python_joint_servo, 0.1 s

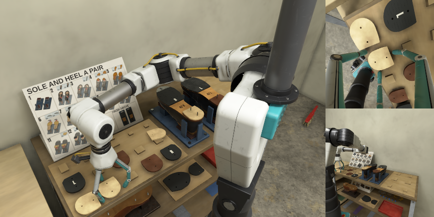R joints 72 7 -88 92 -110 90 -20, 394 137 23, 1 0 -100, 26 -97 0, 88, tips 0 -50 199, 44 25 199, -44 25 199. Torso joints 364. Base. Camera -67 510 823, 42 -66 -62, -84 -54 0
arm.servo_j([1.259, 0.126, -1.536, 1.614, -1.920, 1.578, -0.352])
arm.gripper.move(0.088)
arm.move_thumb(0.000, -0.050, 0.199)
arm.move_index(0.044, 0.025, 0.199)
arm.move_middle(-0.044, 0.025, 0.199)
torso.move(0.364)
base.move(0.000, 0.000, 0.000)

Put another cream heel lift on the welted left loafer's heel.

arm.servo_j([1.259, 0.126, -1.536, 1.615, -1.921, 1.578, -0.352])
arm.gripper.move(0.079)
arm.move_thumb(0.000, -0.045, 0.199)
arm.move_index(0.039, 0.022, 0.199)
arm.move_middle(-0.040, 0.023, 0.199)
